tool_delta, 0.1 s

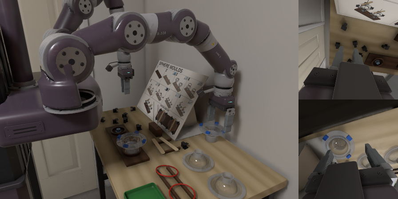R 275 389 758, -1 100 -1, 35 0 -94, 94. L -127 351 1062, -1 100 0, 44 0 -90, 28. Base. Camera 483, 0 35 94, 100 1 0

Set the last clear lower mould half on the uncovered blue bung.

R503498503500501502500 L500500500 B500500500
